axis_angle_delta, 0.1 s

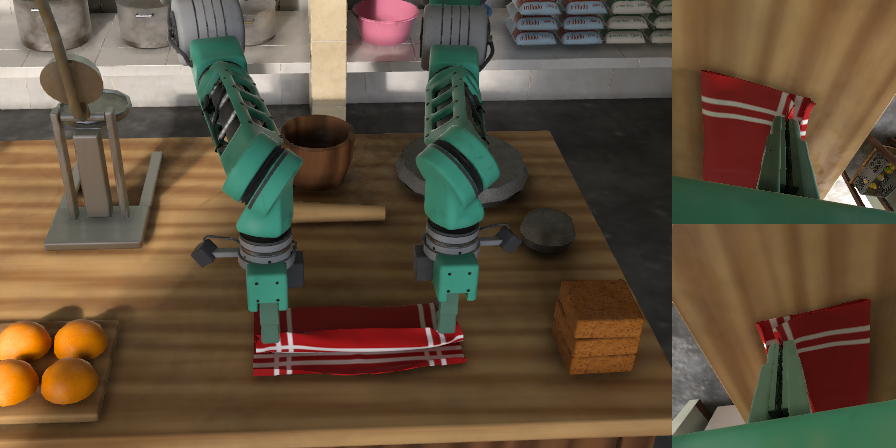R 661 -83 32, 7 0 -100, -100 -2 -7, 2. L 651 146 31, 7 0 -100, 100 2 7, 2. Base. Camera 1540 -42 807, -83 4 -56, 5 100 0

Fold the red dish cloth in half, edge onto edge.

right position: 0.4 0.1 -0.9; rotation: 0.40 -0.92 -0.01 0.3; gripper: 0.0
left position: 0.4 -0.1 -0.9; rotation: -0.16 -0.98 0.12 0.3; gripper: 0.0
base: 0.0 0.0 0.0
